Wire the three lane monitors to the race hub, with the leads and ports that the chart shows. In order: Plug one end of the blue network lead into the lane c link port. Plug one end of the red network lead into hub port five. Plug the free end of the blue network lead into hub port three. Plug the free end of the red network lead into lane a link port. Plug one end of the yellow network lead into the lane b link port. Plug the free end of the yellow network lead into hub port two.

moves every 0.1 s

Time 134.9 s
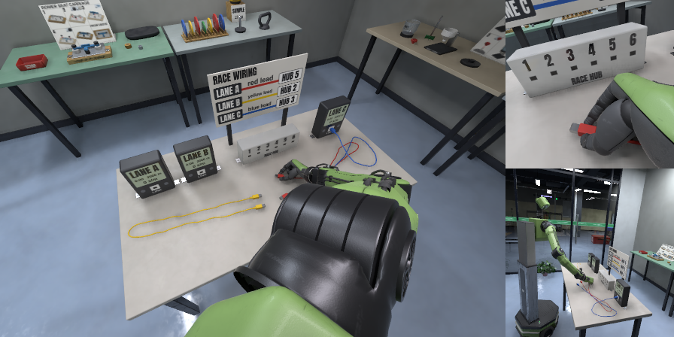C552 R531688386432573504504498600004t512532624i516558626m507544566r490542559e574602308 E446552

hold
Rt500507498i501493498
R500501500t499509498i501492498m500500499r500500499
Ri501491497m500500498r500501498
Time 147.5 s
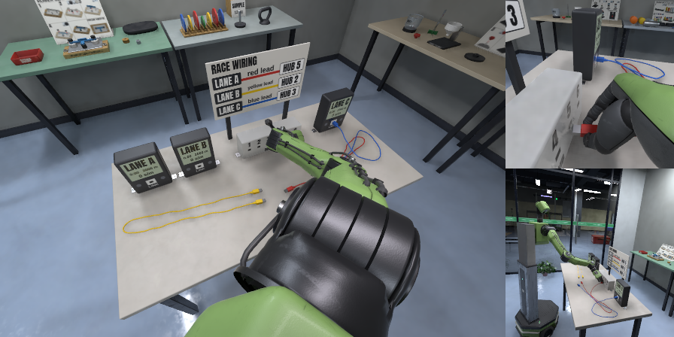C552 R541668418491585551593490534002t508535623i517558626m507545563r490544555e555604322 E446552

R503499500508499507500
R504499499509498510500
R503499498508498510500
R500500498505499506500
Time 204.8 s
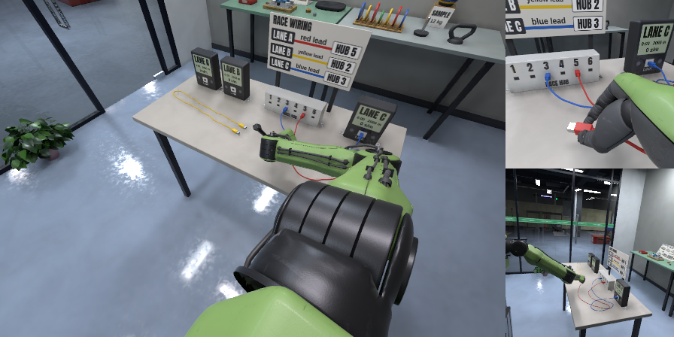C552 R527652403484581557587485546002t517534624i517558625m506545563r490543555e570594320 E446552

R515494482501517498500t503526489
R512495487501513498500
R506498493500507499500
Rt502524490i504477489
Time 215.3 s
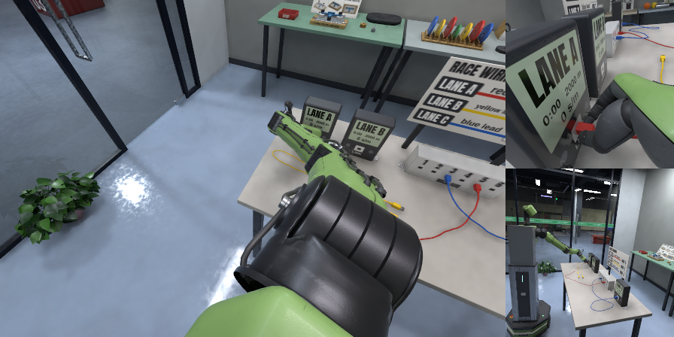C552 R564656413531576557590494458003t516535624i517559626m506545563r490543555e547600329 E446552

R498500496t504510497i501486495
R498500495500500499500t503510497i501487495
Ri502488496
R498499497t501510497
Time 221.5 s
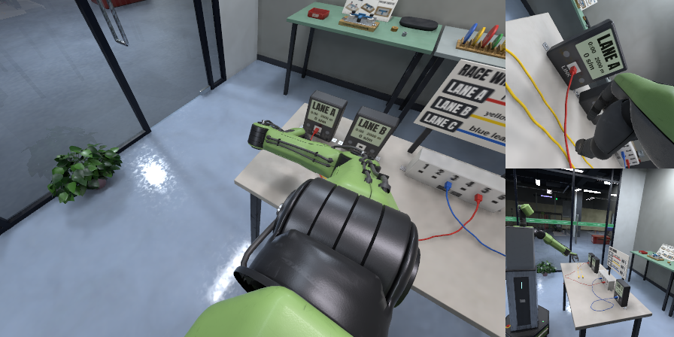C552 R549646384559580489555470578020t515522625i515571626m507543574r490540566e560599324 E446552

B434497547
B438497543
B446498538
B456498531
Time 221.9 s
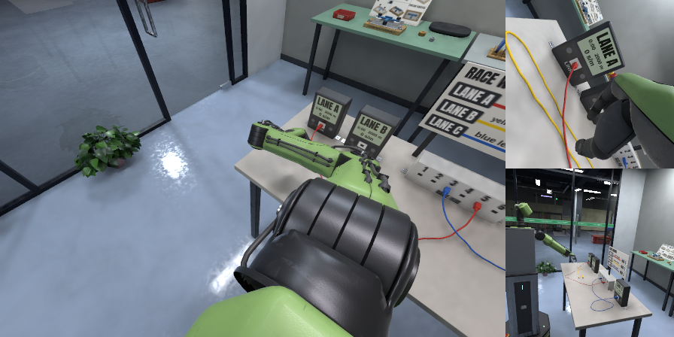C552 R549645384558580489555470578020t515522625i515571626m507543574r490540566e560599324 E446552

B468499522
R499501501 B481499513
B491500504
B490500503
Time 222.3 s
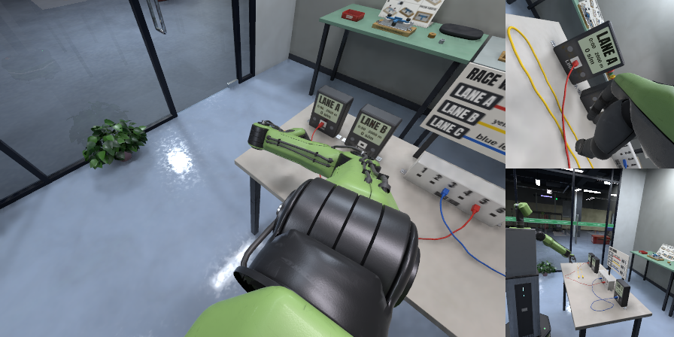C552 R549646384559580489555470578020t515522625i515571626m507543574r490540566e561599323 E446552

B479499506
B464499510
B452499510
B443499511
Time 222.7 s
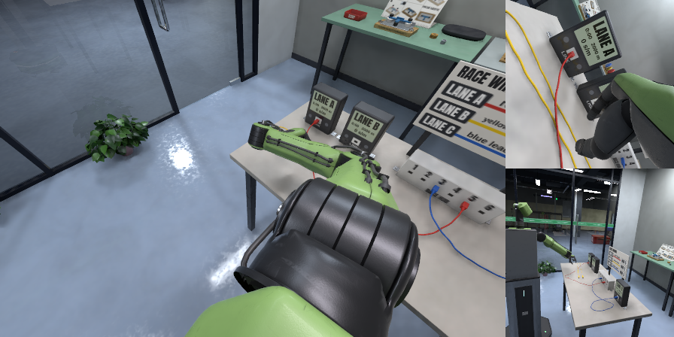C552 R549646384559580489555470578020t515522625i515571626m507543574r490540566e559599324 E446552

B437499515
B434499516
R500500500 B434499516
B437499516
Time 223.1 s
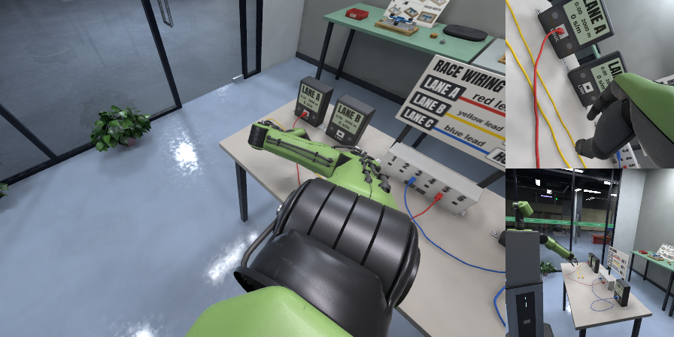C552 R549646384559580489555470578020t515522625i515571626m507543574r490540566e559599325 E446552

B443499514
B451499512
B462500509
B475500505
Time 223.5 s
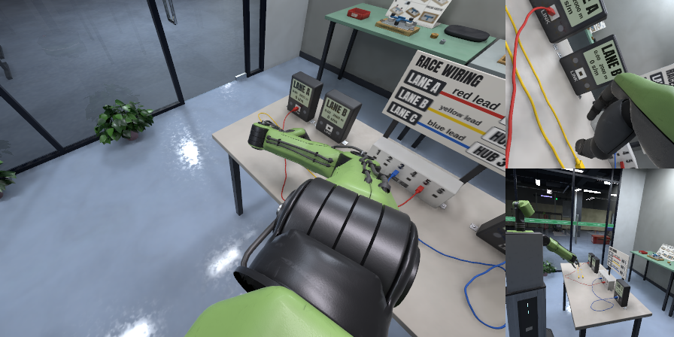C552 R549646384558580489555470578020t515522625i515571626m507543574r490540566e559599324 E446552

hold
hold
hold
hold
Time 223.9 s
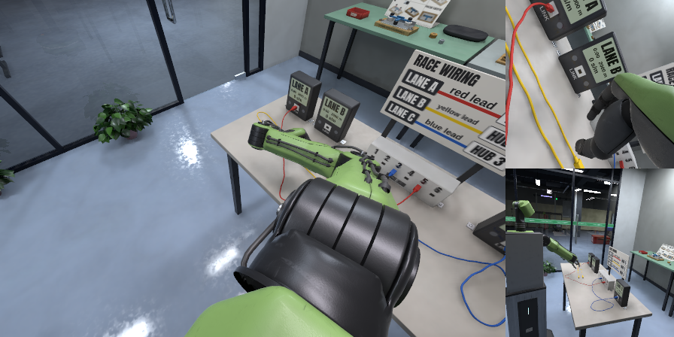C552 R549646384559580489555470578020t515522625i515571626m507543574r490540566e562599322 E446552

hold
hold
hold
hold
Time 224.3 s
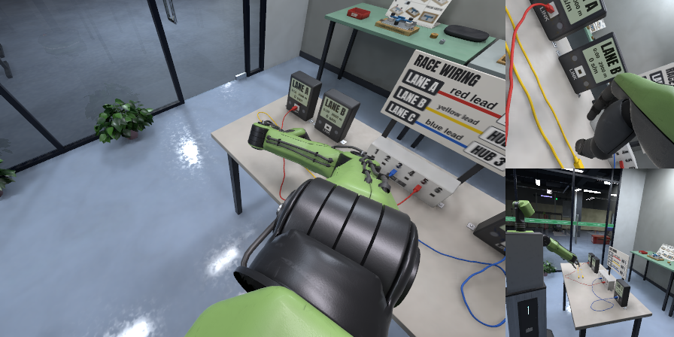C552 R549646384559580489555470578020t515522625i515571626m507543574r490540566e561599323 E446552

R500498500
R500492500e500493500
R500486500e500486500
R500485499e500484499
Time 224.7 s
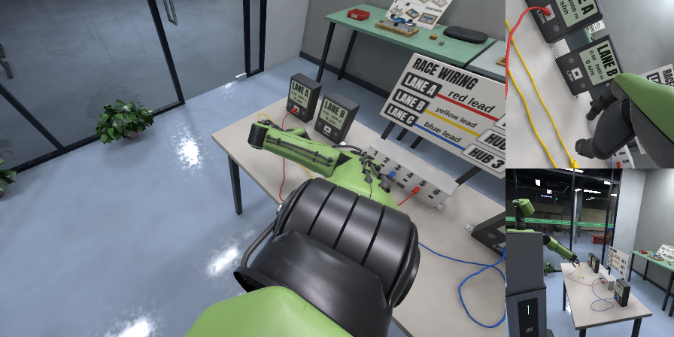C552 R549645384559580489555470578020t515522625i515571626m507543574r490540566e561600323 E446552

R500491499e500490499
hold
hold
R507504500494500497500
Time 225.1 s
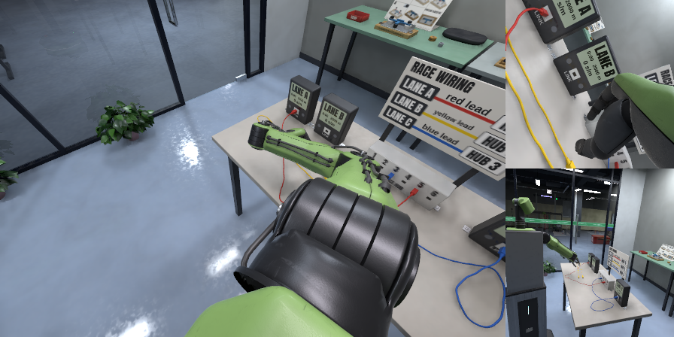C552 R549646384559580489555471578020t515522625i515571626m507543574r490540566e561599323 E446552

R514507499488500494500
R518509500485502494500
R518508501484505495500
R518508502485508496500
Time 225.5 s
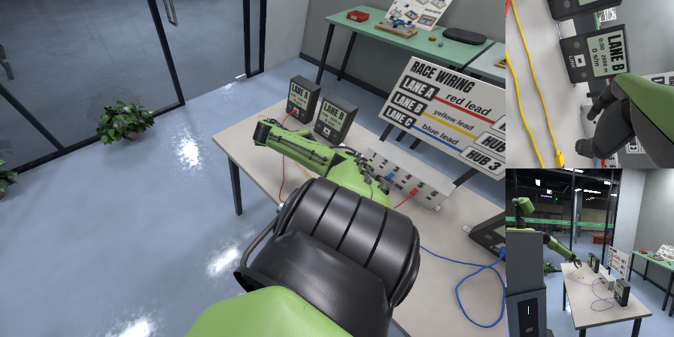C552 R557649383564570469557483580020t515522625i515571626m507543574r490540566e558600324 E446552

R517508502487511498500
R516507501489513499500
R516506499491515500500
R517504496493516500500
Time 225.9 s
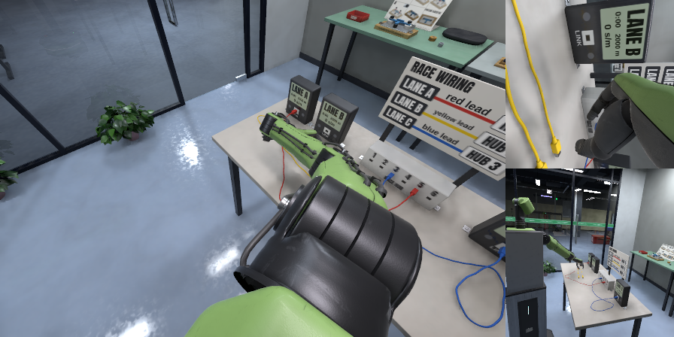C552 R564652382556563447572494569020t515522625i515571626m507543574r490540566e550601327 E446552

R518504494494516500500
R519504493494515500500
R519504493494512500500
R513502495496507500500
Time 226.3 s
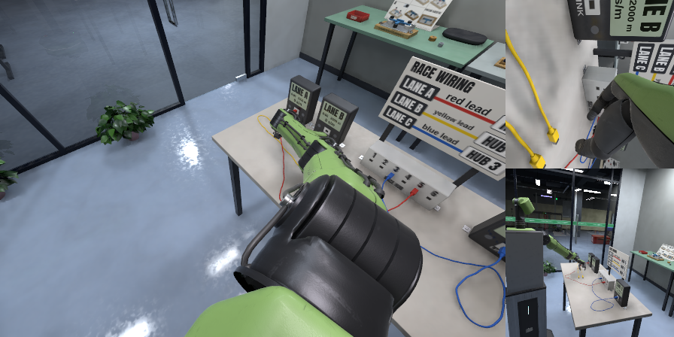C552 R571653378544558431584500554020t515522625i515571626m507543574r490540566e544599331 E446552

hold
hold
hold
R504505493499502498500
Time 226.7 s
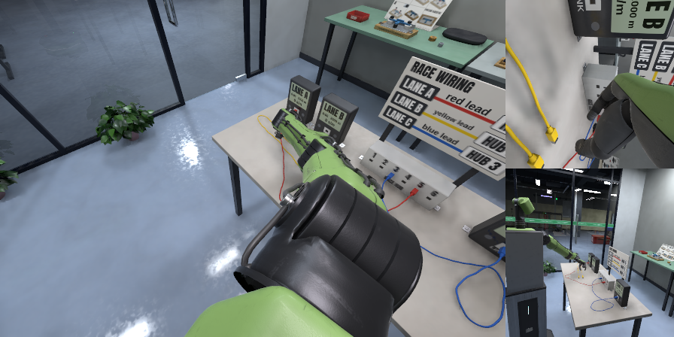C552 R571653378544557431585500553020t515522625i515571626m507543574r490540566e543598332 E446552

R509512486497503497500
R511520483497503498500
R511524484498502498500
R509525487500500499500
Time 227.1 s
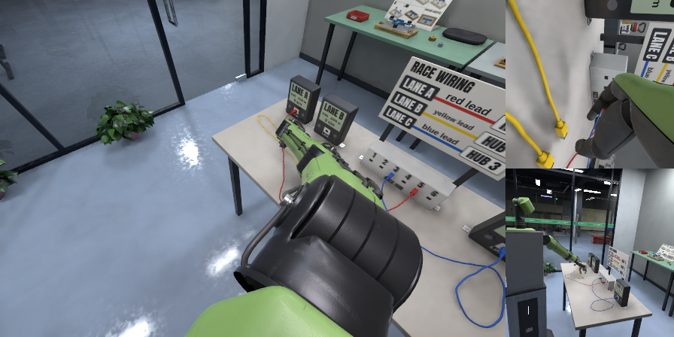C552 R576661371543553427587499550020t515522625i515571626m507543574r490540566e543601330 E446552

R506523492501499500500
R503518496502499501500
R500514498502499501500
R500510499502499501500
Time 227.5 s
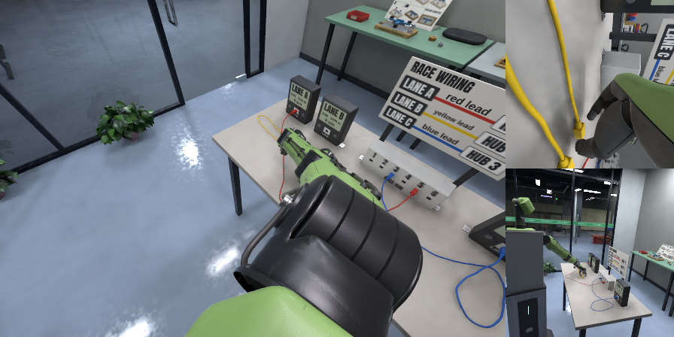C552 R577668369543556429586499551020t515522625i515571626m507543574r490540566e542604328 E446552

R500507499
R500504499
R499502500
hold
R499500500500500500500
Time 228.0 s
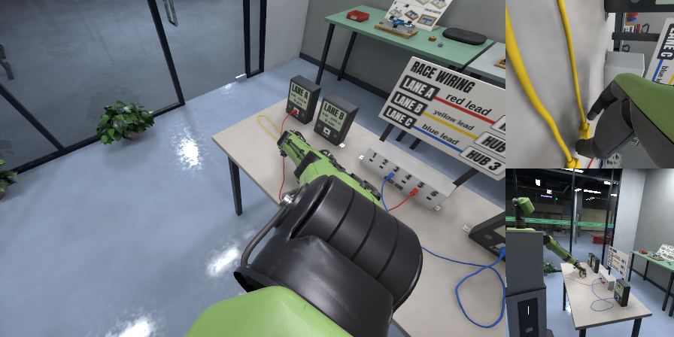C552 R577670369543557430586499552020t515522625i515571626m507543574r490540566e541604328 E446552

Rt499505500i500494500
Rt499506500
Rt500506500i500494500
Rt500505500i500493500
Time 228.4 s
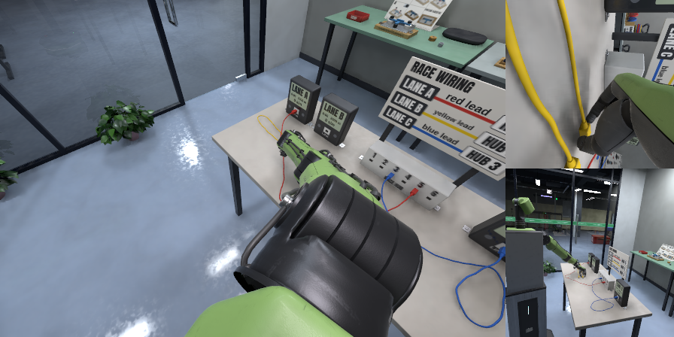C552 R577670369543557430586499552011t515528625i515565626m507543574r490540566e541604328 E446552

Rt500505500i500494500
Rt500505500i501493500
Rt500505500i501493500
hold
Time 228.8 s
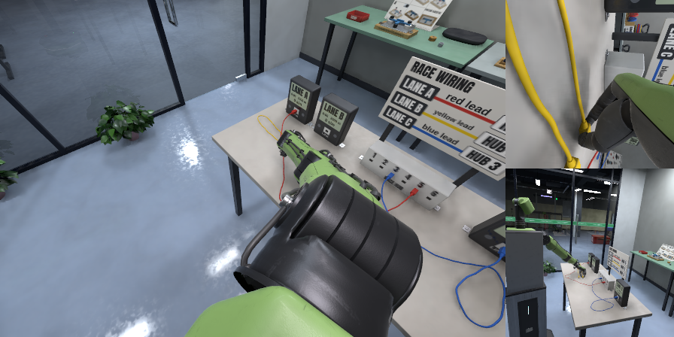C552 R577670369543557430586499552004t515532625i516559627m507543574r490540566e541604328 E446552

Rt501505498i501494498
Rt501510496i502490495m500500497r500500497
Rt501514495i502486494
Ri502487495m500500497r500500497
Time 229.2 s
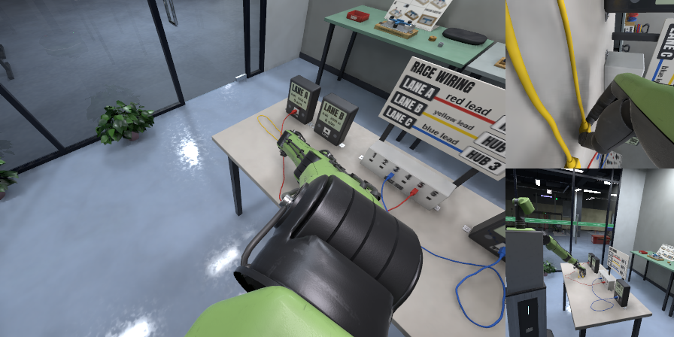C552 R577670369543557430586499552003t515533624i516558625m507544572r490540563e541604328 E446552

Rm500500497r500500497
Rm500500497
Rt502514496m500500497r500500497
R500498500t502516495i502485495m500500497r500501497
R500492501498500499500t503525490i504476489m500500497
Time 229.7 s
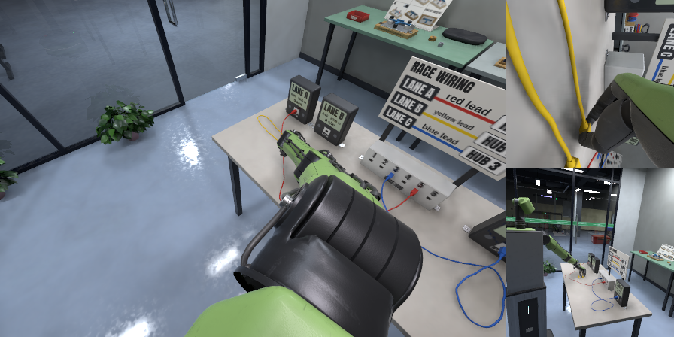C552 R577670369543557430586499552003t515533624i516558625m507544568r490540560e541604328 E446552

R498484502497499499500t503528488i505473487m500500497r500501498
R494478508496494500500t504528488i505473487m500500497r500501498
R490475514495489501500
R488476519496485503500m500501498r500501498
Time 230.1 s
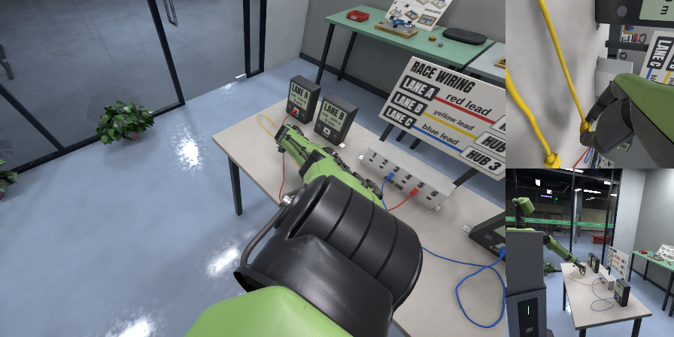C552 R575662372549553430581502558002t514534624i517558626m507544564r490542557e545603328 E446552

R486479521497483503500
R486482521498482503500
R485484519499481503500
R486486518499481502500
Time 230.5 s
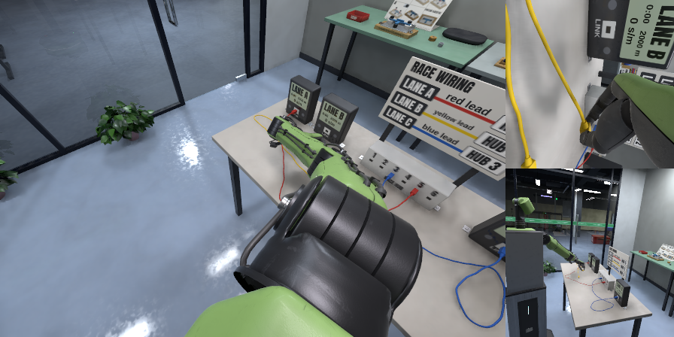C552 R570654382563553443563507577002t514534624i516558626m507545563r490542556e550601327 E446552

R486487517500481502500
R487488516500482501500
R488488516500482501500t507527489r500501500
R489490516500481500500
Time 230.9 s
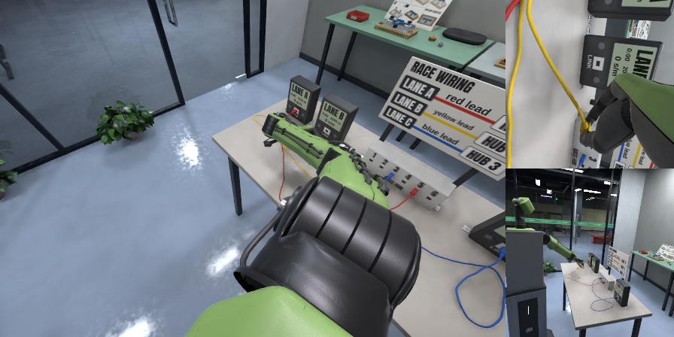C552 R565649390575554462541509591002t514534624i516558626m507545563r490542556e555599327 E446552

R489490516500481500500
R488489515500481500500
R487489515500481499500
R488490515500481499500
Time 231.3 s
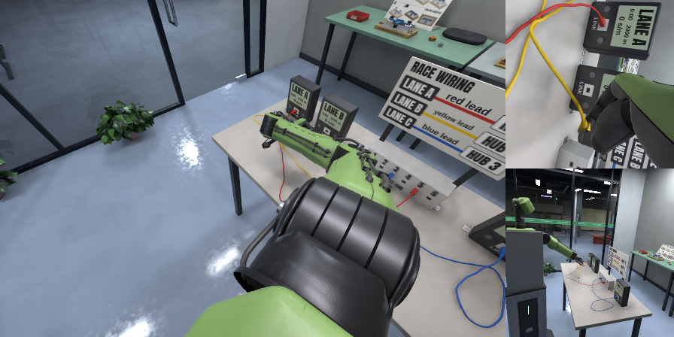C552 R560645398583554484514509599002t517534624i516558626m507545563r490543556e559596326 E446552

R489491516500481498500
R489491516500481498500
R489492515500483498500
R492495509500489499500
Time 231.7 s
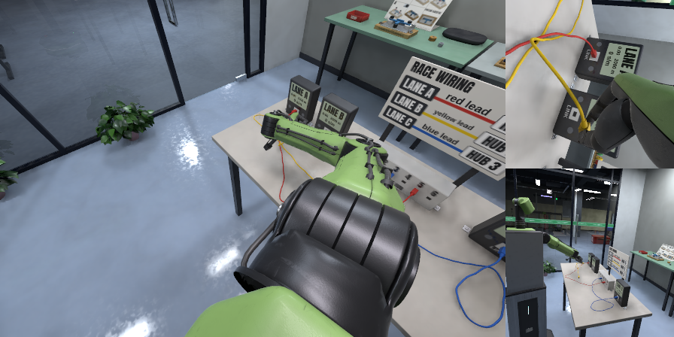C552 R555641406586551506488509599002t517534624i516558625m507545563r490543556e563592327 E446552

hold
hold
R500500500t503527489
hold
hold
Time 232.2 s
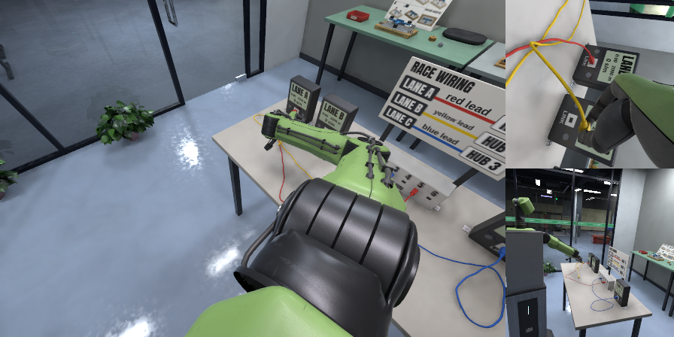C552 R554640407586551509484509598002t517534624i516558625m507545563r490543556e564591327 E446552

hold
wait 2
B496500499
B483500499
B467500500
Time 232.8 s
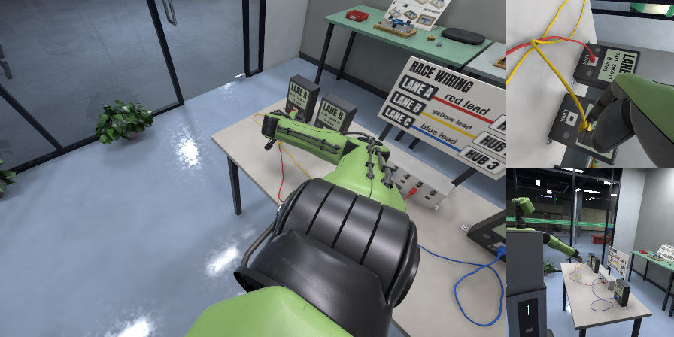C552 R555640406586551509484509598002t517534624i516558625m507545563r490543556e565591326 E446552

B454500501
B451500501
B455500501
B469500502
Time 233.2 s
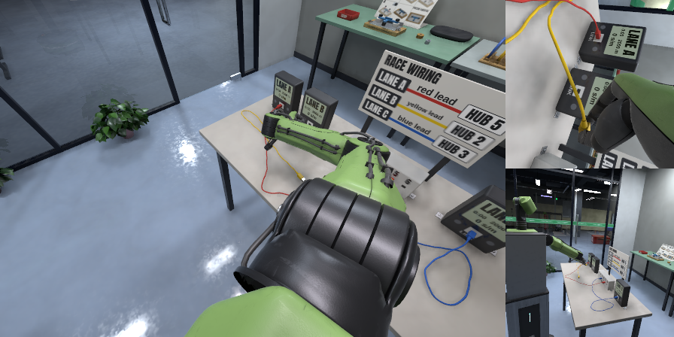C552 R554640407585551509484508598002t517534624i516558625m507545563r490543556e563592328 E446552

B486500501
hold
hold
Rt502527489i505472487
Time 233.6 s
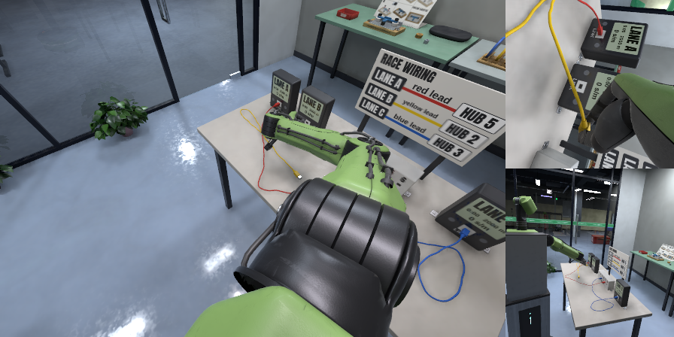C552 R554640407586551509484509598002t517534624i516558625m507545563r490543556e565591326 E446552

hold
hold
R500500500
hold
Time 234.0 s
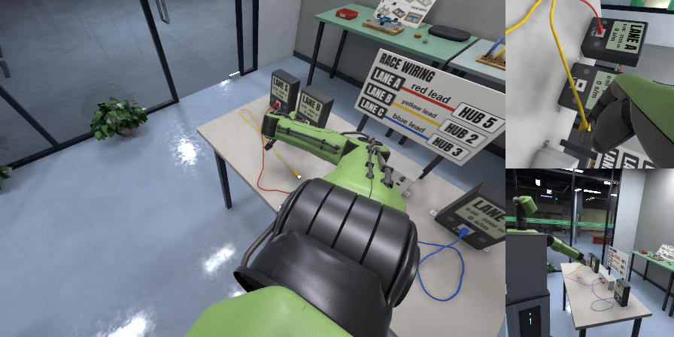C552 R554640407585551509484509598002t516534624i516558626m507545563r490543556e564591327 E446552

hold
hold
hold
hold
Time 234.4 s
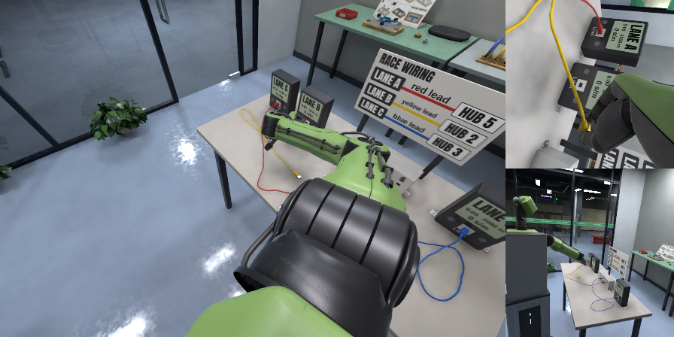C552 R554640407585551509484509598002t516534624i516558626m507545563r490543556e564591327 E446552

hold
hold
hold
R497507509499494501500
R494514518497488502500
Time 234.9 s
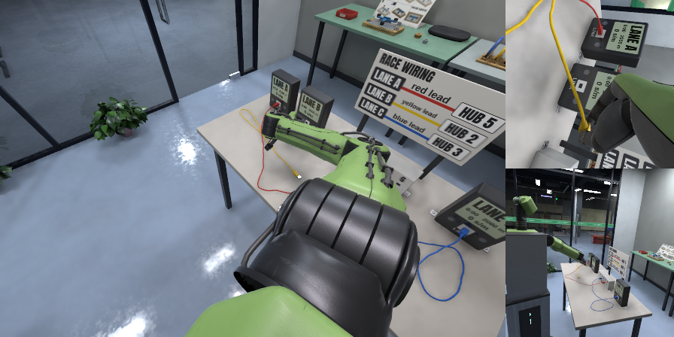C552 R554641408585552511482509598002t516534624i516557626m507545563r490543556e564592327 E446552

R493518524497485503500
R493519525498484504500
R494518525499484504500
R495517523500484503500
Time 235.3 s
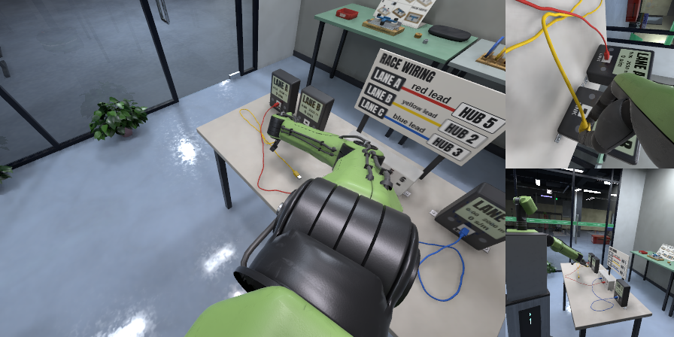C552 R550649419579556527461511591002t516534624i516557626m507545563r490543556e562594326 E446552

R497516521501485503500
R498515519501486504500
R500513519502487504500
R502512519503487504500
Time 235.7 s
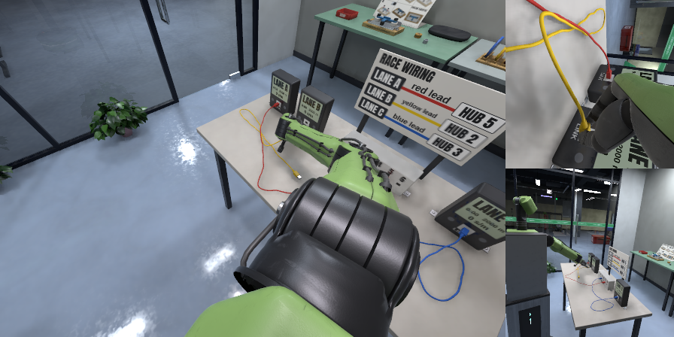C552 R549655428569559542443508582002t516534624i516557626m507545563r490543556e559596326 E446552

R505510519503489504500
R507508518504491504500
R511505516503494502500
R514502513503497501500
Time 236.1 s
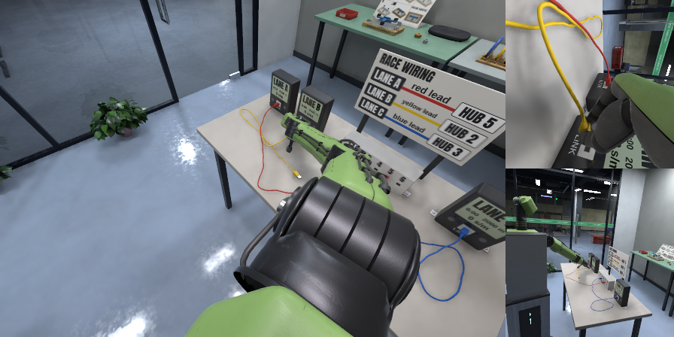C552 R551659436560560553433502574002t516534624i516557626m507545563r490543556e556597327 E446552

R512500510502499500500
R509499508
hold
R502499502
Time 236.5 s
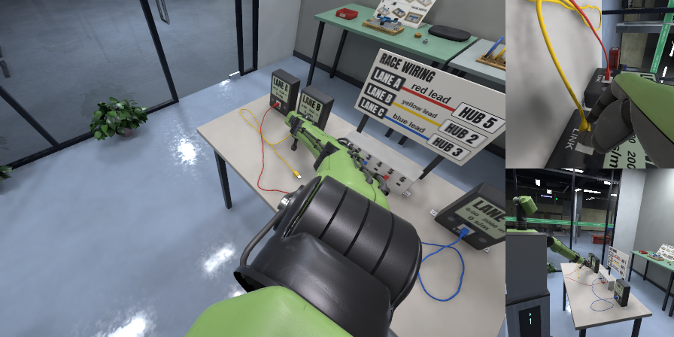C552 R555659440559559555432501573002t516534624i516557626m507545563r490543556e552597329 E446552

hold
hold
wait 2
R499499500
R498499500
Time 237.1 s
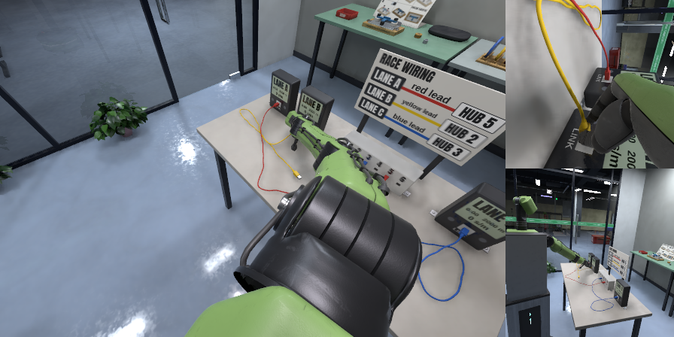C552 R555659440559559555432501573002t516534624i516557626m507545563r490543556e552597329 E446552

hold
hold
hold
R501499500500501501500
R502499501500503502500
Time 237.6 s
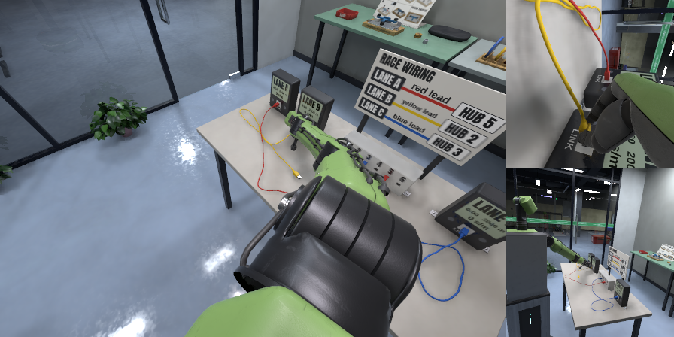C552 R554659440559559554432500574002t516534624i516557626m507545563r490543556e552597329 E446552

R504498502
R504499503
R505499503501500500500
R504500503
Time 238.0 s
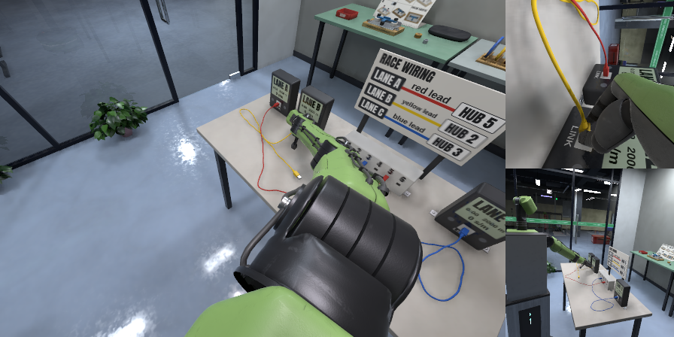C552 R556659441560560553434499575002t516534624i516557626m507545563r490543556e550597330 E446552

R503499502
hold
hold
hold
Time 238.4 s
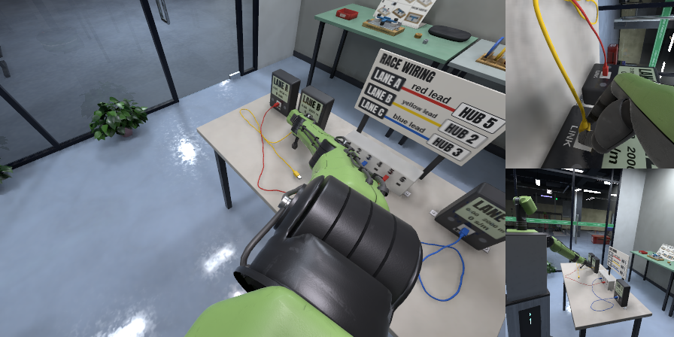C552 R557659442560560554434499575002t516534624i516557626m507545563r490543556e550597331 E446552

R502501500
R503501501
R506501503
R509499506501501499500
